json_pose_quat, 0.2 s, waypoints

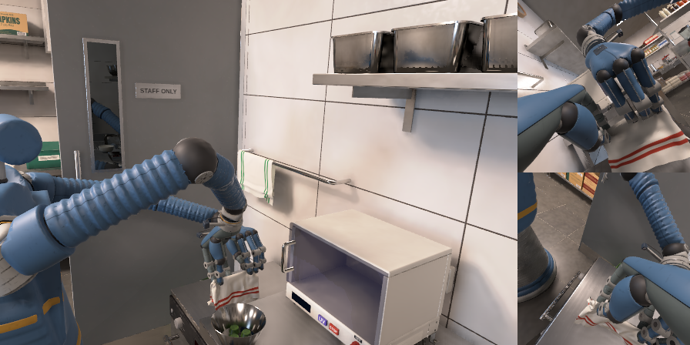R 649 -74 160, 1 -28 -96, -3 96 -28, 0, tips 27 64 198, 37 87 200, 7 82 200, -22 81 194. L 787 -73 160, 3 -69 -72, -2 72 -69, 0, tips 27 -64 198, 37 -87 201, 7 -83 199, -22 -81 194. Camera 90 -1157 859, 54 81 -23, 84 -54 4
{"right": {"position": [0.649, -0.074, 0.160], "rotation": [0.002, -0.018, 0.990, -0.140], "gripper": 0.000, "thumb": [0.027, 0.064, 0.198], "index": [0.037, 0.087, 0.200], "middle": [0.007, 0.082, 0.200], "ring": [-0.022, 0.081, 0.194]}, "left": {"position": [0.787, -0.073, 0.160], "rotation": [0.008, -0.015, 0.928, -0.372], "gripper": 0.000, "thumb": [0.027, -0.064, 0.198], "index": [0.037, -0.087, 0.201], "middle": [0.007, -0.083, 0.199], "ring": [-0.022, -0.081, 0.194]}}

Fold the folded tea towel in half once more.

{"right": {"position": [0.648, -0.074, 0.157], "rotation": [0.004, -0.020, 0.988, -0.153], "thumb": [0.030, 0.096, 0.185], "index": [0.036, 0.067, 0.192], "middle": [0.008, 0.073, 0.195]}, "left": {"position": [0.787, -0.073, 0.155], "rotation": [0.008, -0.015, 0.909, -0.417], "thumb": [0.030, -0.093, 0.186], "index": [0.036, -0.066, 0.192], "middle": [0.008, -0.076, 0.196]}}
